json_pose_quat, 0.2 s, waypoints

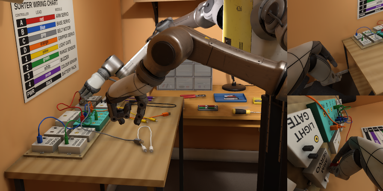R 665 -448 56, 65 -22 -72, 39 92 7, 2, tips 16 37 133, 17 62 135, 7 49 67, -11 46 60. L 576 364 243, -12 -33 -94, -94 34 0, 11, tips 15 -32 134, 17 -69 135, 7 -47 80, -11 -43 71. Base. Camera 703 1172 545, -19 -94 -28, -98 21 -4
{"right": {"position": [0.665, -0.448, 0.056], "rotation": [0.370, 0.196, 0.907, -0.041], "gripper": 0.002, "thumb": [0.016, 0.037, 0.133], "index": [0.017, 0.062, 0.135], "middle": [0.007, 0.049, 0.067], "ring": [-0.011, 0.046, 0.060]}, "left": {"position": [0.576, 0.364, 0.243], "rotation": [0.143, 0.563, -0.807, 0.102], "gripper": 0.011, "thumb": [0.015, -0.032, 0.134], "index": [0.017, -0.069, 0.135], "middle": [0.007, -0.047, 0.080], "ring": [-0.011, -0.043, 0.071]}, "base": [0.000, 0.000, 0.000]}

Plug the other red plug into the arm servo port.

{"right": {"position": [0.666, -0.448, 0.057], "rotation": [0.369, 0.197, 0.907, -0.042], "gripper": 0.000, "middle": [0.007, 0.049, 0.068]}, "left": {"position": [0.577, 0.363, 0.243], "rotation": [0.140, 0.564, -0.808, 0.101], "thumb": [0.015, -0.031, 0.134], "index": [0.016, -0.070, 0.135], "ring": [-0.011, -0.044, 0.071]}}
